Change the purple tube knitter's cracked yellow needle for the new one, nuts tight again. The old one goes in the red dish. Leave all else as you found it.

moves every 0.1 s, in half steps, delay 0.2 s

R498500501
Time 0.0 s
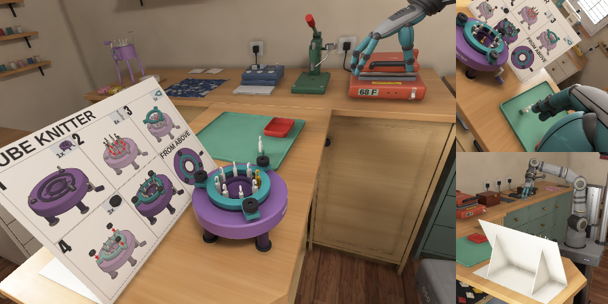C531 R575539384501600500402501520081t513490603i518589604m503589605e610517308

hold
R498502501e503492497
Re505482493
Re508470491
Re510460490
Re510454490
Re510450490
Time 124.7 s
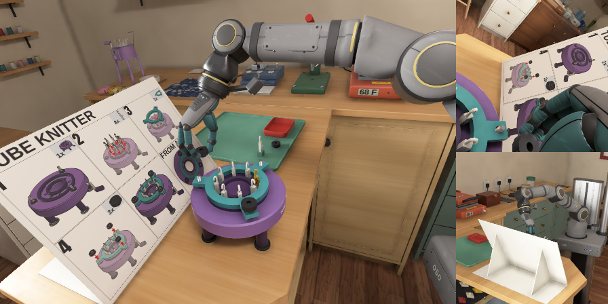C531 R480564364501600500413501451018t512522604i518552604m504555605e569528342

R518496547500544500500
R518496547500544500500
R516496549500544500500
R516498549500546500500
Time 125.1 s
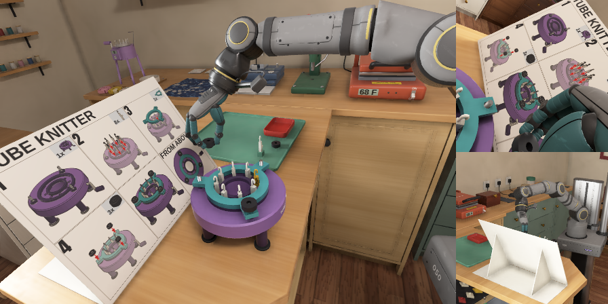C531 R483564372501600500403501474018t513522604i518552604m504554605e574523341

R516504554500546500500
R517514559500546500500
R519520564501546502500
R519524567501546502500
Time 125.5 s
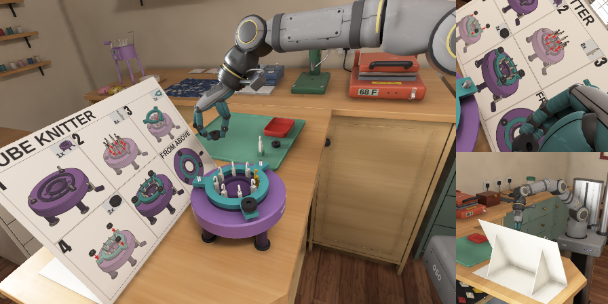C531 R486564380501600499400501499018t513522604i518552604m504554605e576520340

R520526566500546500500
R520526566502546499500
R519526567502548499500
R518524566502548499500
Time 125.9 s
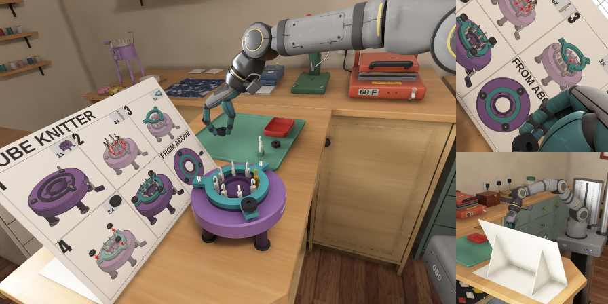C531 R489567391500600499403501525018t513522604i518552604m504554605e577519340

R518526566500548500500
R518524566501546502500
R520526566501546502500
R519526564503546500500
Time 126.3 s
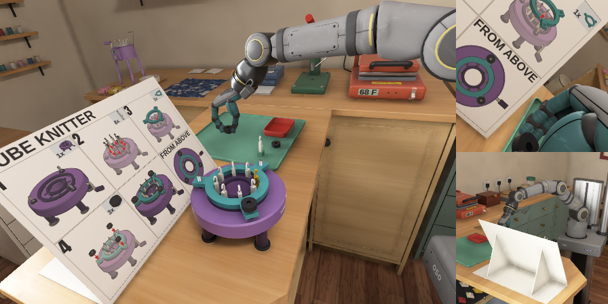C531 R492572402501600499413501550018t513522604i518552604m504554605e575521340

R516538551502538499500
R510552538500530500500
R509562526500522500500
R506566521500518500500
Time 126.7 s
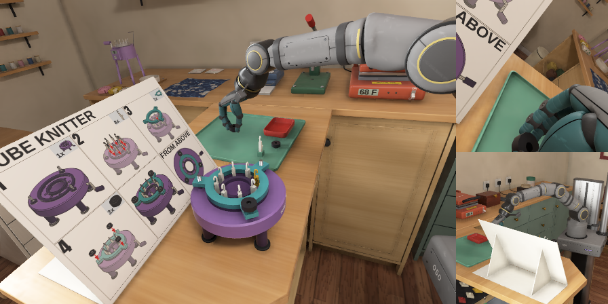C531 R495576412500600499429501570018t513522604i518552604m504554605e572525341

R504566515e490518510
R501562507
R500560503
R500556500
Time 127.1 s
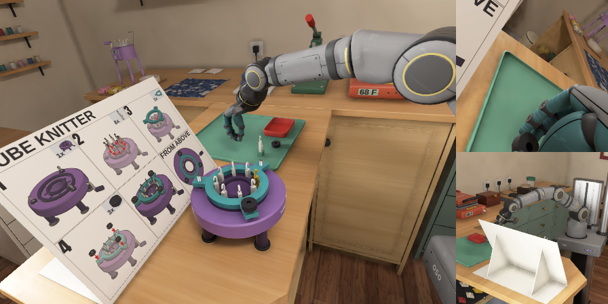C531 R496587416500600499437501577018t513522604i518552604m504554605e569528342

R499540498
hold
hold
hold
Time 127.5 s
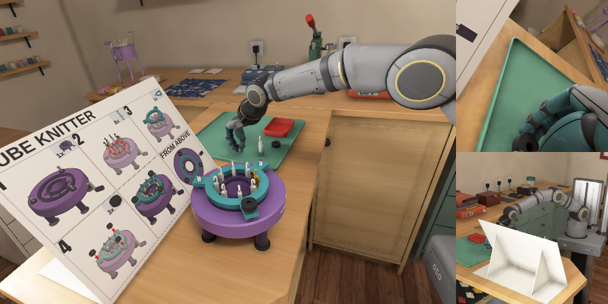C531 R496596416500600499437501578018t513522604i518552604m504554605e568530343

hold
R500504500
R500510500
R501514502
R501514502
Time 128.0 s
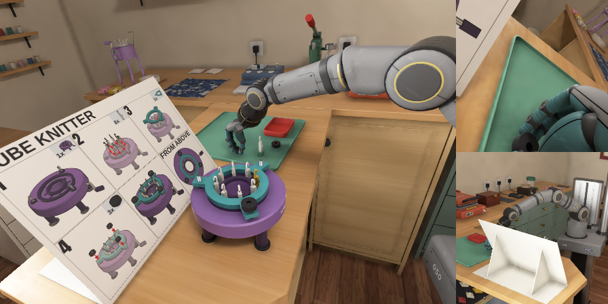C531 R496597416500600499437501578018t513522604i518552604m504554605e568531343

R501510502
hold
hold
hold
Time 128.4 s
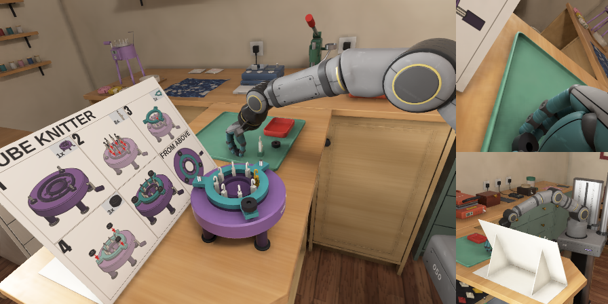C531 R496599417500600499437501578018t513522604i518552604m504554605e568531344

Rt501509498i500496499m500496499
Rt499500500i500499500m500499500
Rt500499500i500501500m500501500
Rt500499500i500502500m500502500
Rt500499500i500502500m500502500
Rt500498500i500503500m500503500
Rt500492500i500509500m500508500
Rt500493500i500509500
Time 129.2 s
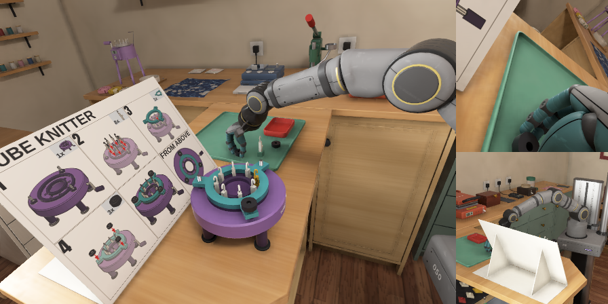C531 R496600417500600499437501578023t513520604i518554605m504557605e568531344

Rt500496500
Ri500504501
hold
Ri500501500
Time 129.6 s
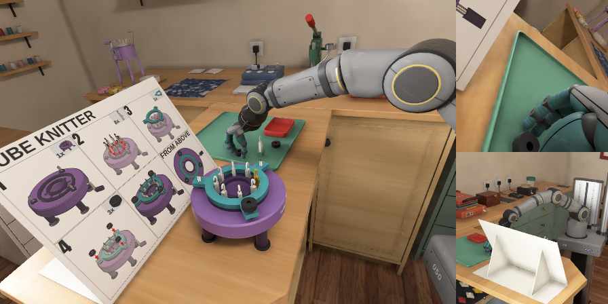C531 R497600417500600499437501578037t513514604i518563605m503564605e568532344

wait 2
R500482500
R500466500
R498452501
R500446500
R501432494500498500500
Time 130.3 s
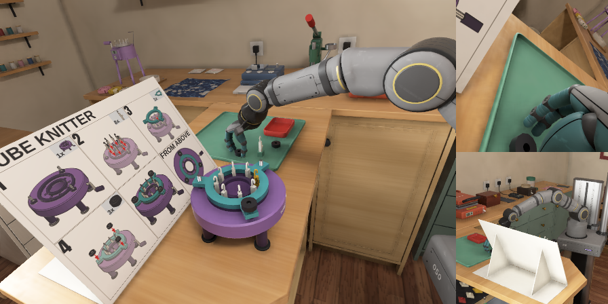C531 R496598417500600499437501578038t513514604i518565605m503564605e568531344

R500416487500496500500
R500406482500494500500
R501404476500492500500
R503416456500488500500
